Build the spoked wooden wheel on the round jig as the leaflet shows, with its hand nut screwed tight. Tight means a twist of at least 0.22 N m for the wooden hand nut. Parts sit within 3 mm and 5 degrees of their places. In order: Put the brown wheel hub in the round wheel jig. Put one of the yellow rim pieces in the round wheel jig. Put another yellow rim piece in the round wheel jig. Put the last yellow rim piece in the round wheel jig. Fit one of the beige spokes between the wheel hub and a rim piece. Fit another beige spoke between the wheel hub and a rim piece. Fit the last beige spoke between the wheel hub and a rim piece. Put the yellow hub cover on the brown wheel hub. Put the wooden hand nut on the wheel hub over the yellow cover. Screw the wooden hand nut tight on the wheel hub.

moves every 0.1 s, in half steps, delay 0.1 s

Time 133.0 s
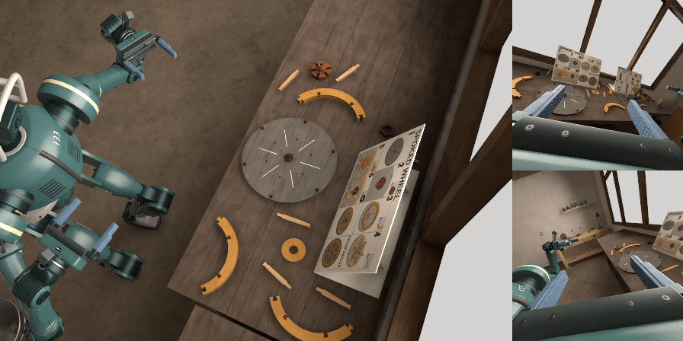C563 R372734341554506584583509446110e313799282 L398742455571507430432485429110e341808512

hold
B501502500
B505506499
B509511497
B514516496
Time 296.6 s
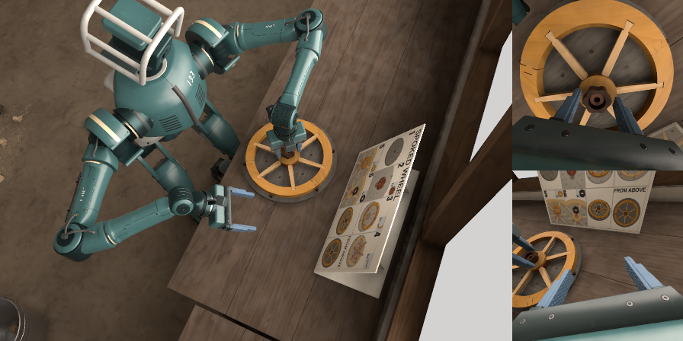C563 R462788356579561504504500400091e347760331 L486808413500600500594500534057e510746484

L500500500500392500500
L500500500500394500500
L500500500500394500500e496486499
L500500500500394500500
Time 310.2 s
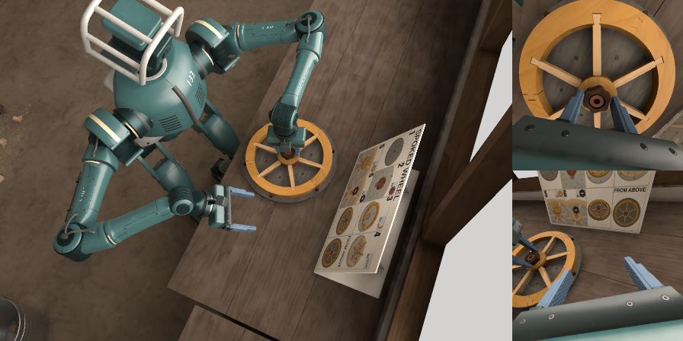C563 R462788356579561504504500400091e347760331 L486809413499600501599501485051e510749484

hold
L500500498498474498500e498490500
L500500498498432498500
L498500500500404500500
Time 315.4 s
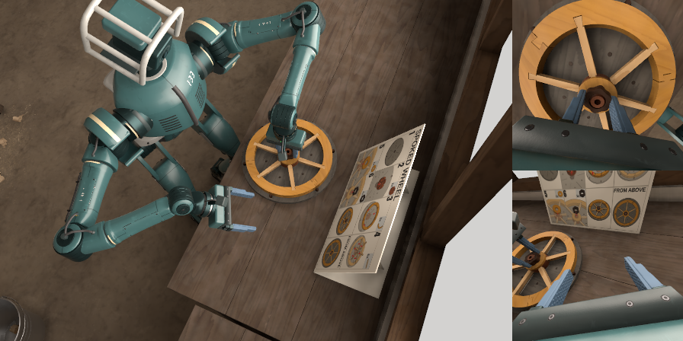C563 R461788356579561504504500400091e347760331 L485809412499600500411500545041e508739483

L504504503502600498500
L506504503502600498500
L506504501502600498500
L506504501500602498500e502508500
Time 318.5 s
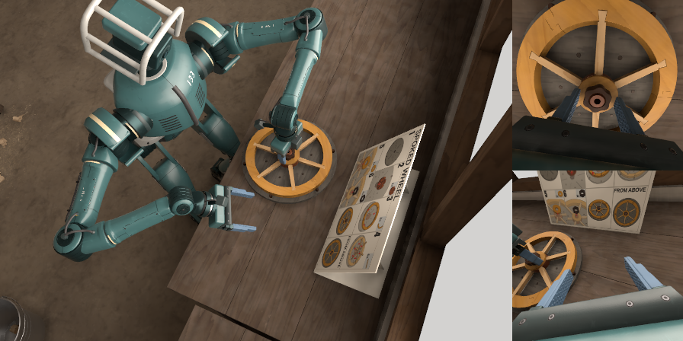C563 R462788356579561504504500400091e347760331 L486809413500600500557500582060e510745484

L500440500
L501424504
L517418521e491464529
L536420542
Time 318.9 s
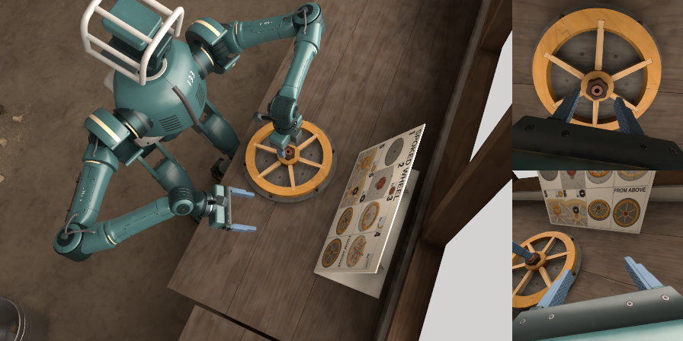C563 R462788356579561504504500400091e347760331 L486797413500600500557500582060e508741485

L546430554
L546442554
L545458551
L540474545
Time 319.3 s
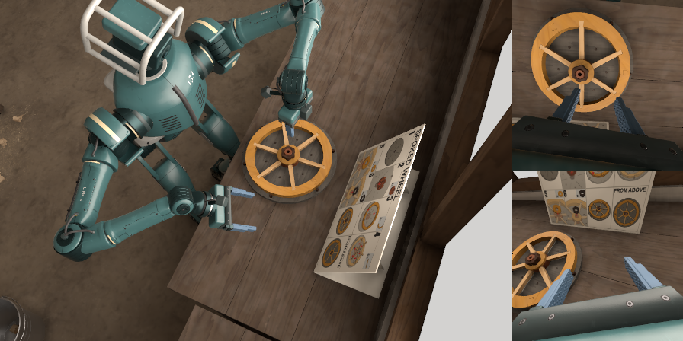C563 R462788356579561504505500400091e347760331 L495782423500600500557500582060e507737497

L524488528
L509496509
L500500500500500500500
hold
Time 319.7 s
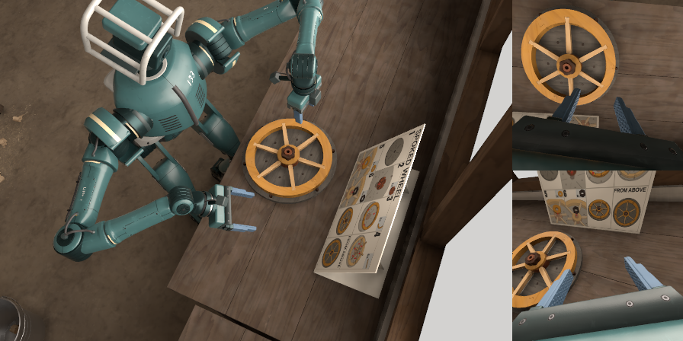C563 R462788356579561504504500400091e347760331 L501778429500600500557500582060e507738503

hold
hold
hold
hold
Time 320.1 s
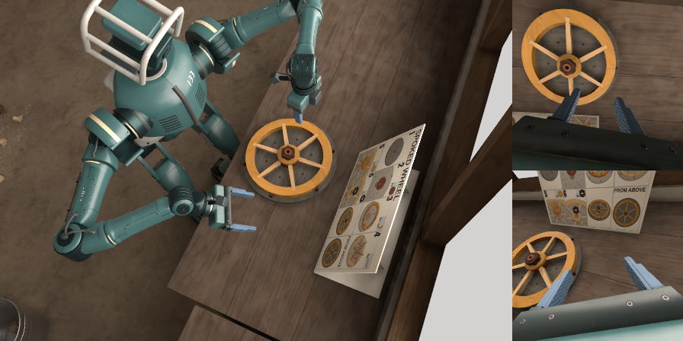C563 R462788356579561504504500400091e347760331 L501778429500600500557500583060e507738503

hold
hold
hold
hold
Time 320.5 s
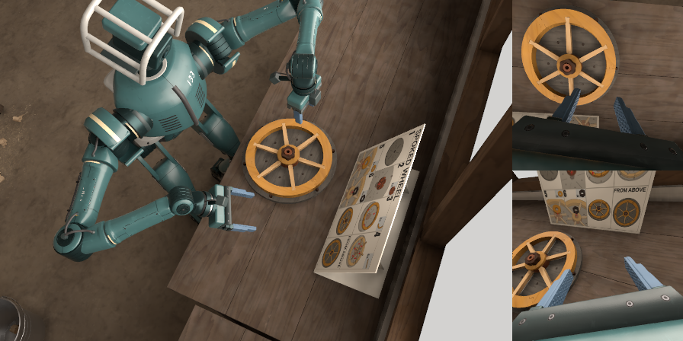C563 R462788356579561504504500400091e347760331 L501778429500600500557500583060e507738503

done
